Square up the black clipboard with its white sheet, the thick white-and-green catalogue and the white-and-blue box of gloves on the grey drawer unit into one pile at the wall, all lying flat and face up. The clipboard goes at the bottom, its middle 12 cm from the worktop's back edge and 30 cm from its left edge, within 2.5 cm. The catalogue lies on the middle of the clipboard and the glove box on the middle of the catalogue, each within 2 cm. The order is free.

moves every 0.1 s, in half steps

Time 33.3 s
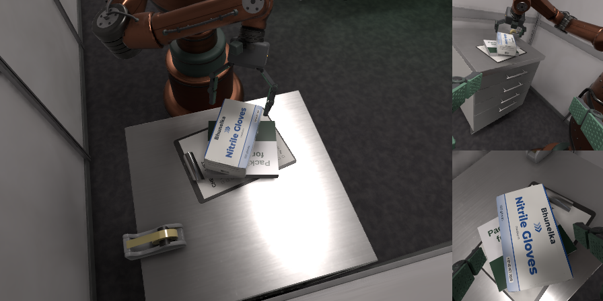C562 R508672374484579441403500526138e432635406 L562640519446533423417496556138e578678629

R495542482507500497500e483486500
R492562476508500498500e483480500
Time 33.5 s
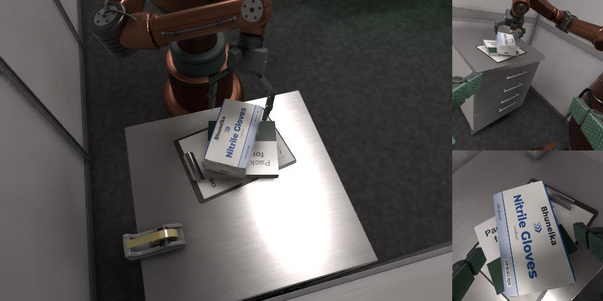C562 R507677372485580442403500526138e431634406 L562640519446533423417496556138e578678629

R493570471508500498500e480488501
R491568470
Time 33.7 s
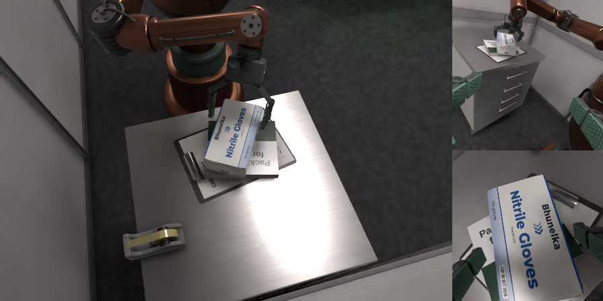C562 R506684369485582444403500526138e430632406 L562640519446533423417496556138e578678629

R491564470
R492556473
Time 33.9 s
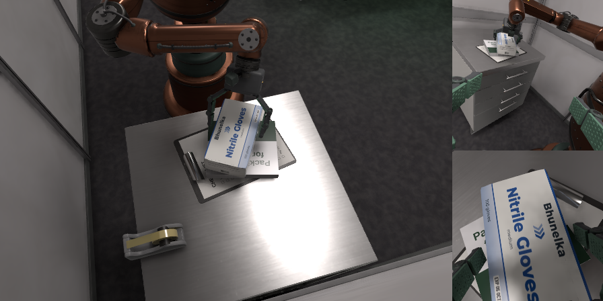C562 R506690366485582445403500526138e429634407 L562640519446533423417497556138e578678629

R493544478
R496526488
